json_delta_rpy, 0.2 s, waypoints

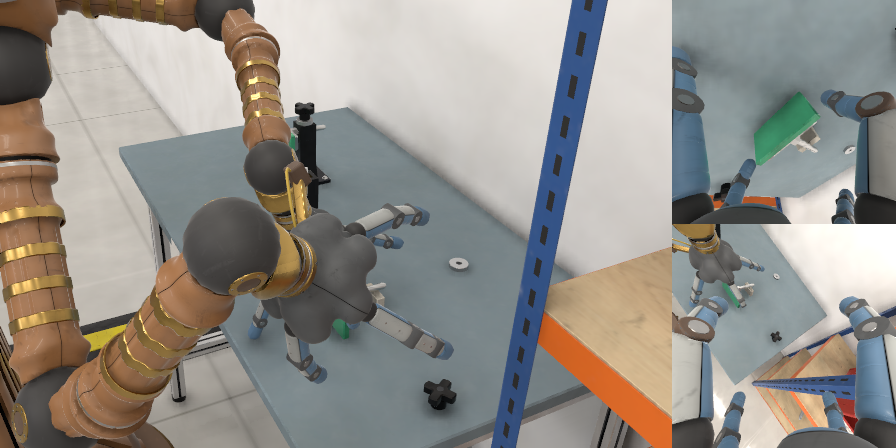R 404 -661 305, 68 36 -64, 34 -93 -15, 195, tips 0 -110 179, 109 0 179, 0 109 179, -109 0 179. L 518 -340 59, 36 1 -93, -1 100 0, 142, tips 0 81 179, 144 0 159, 0 -81 179, -145 0 158. Base. Camera 45 -1270 826, 39 76 -52, 89 -45 2

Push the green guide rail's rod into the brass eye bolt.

{"right": {"position": {"x": -0.1, "y": -0.1, "z": 0.0}, "rotation": {"roll": -0.1, "pitch": -0.1, "yaw": 0.0}}, "left": {"position": {"x": 0.0, "y": 0.0, "z": 0.1}, "grip": 0.66, "thumb": {"thumb_x": 0.0, "thumb_y": -8.5, "thumb_z": 0.0}, "index": {"index_x": 2.0, "index_y": 0.0, "index_z": -1.9}, "middle": {"middle_x": 0.0, "middle_y": 8.0, "middle_z": 0.0}, "ring": {"ring_x": -1.0, "ring_y": 0.0, "ring_z": -0.7}}}
